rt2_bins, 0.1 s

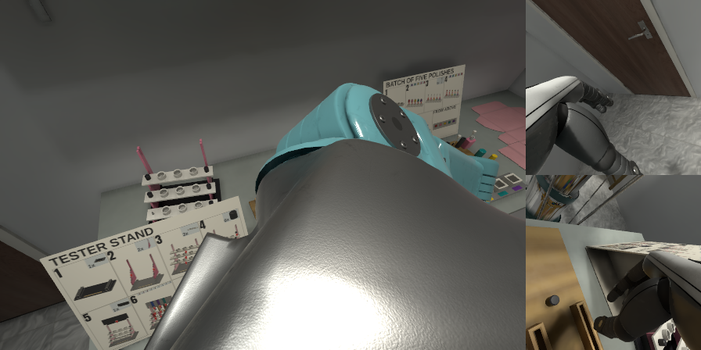R 114 -436 108, 19 -8 -98, 40 91 0, 14, tips 15 26 125, 15 68 126, 6 43 74. L 443 236 552, 0 0 -100, -100 0 0, 96, tips 15 12 123, 21 -106 124, 4 -106 125. Base. Head -71 50. Camera 47 -73 749, 21 -61 -76, -95 -32 0

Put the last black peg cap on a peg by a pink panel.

0 121 131 119 128 128 131 218 128 128 128 128 128 128 128 128 128 128 128 128 128 128 128 0 128 128 128 128 128 128 128 128 128 128 128 128 128 128
